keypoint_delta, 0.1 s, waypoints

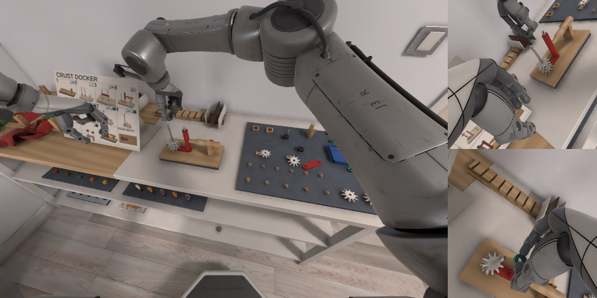R -197 343 489, -8 97 -21, 23 23 95, 4, tips 17 37 122, 19 65 123, 7 49 68, -11 46 60. L -402 328 376, 0 100 0, -63 0 -78, 30, tips 15 -28 135, 26 -74 136, 7 -74 135, -11 -44 71. Base. Head 0 46. Camera 532, 0 72 70, 100 0 0

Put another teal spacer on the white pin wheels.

R486510504499501506497499498t500506498i501495498m500499501r500499500 L500499500505501503500501496t500500500r500500500 B501500500 E500500
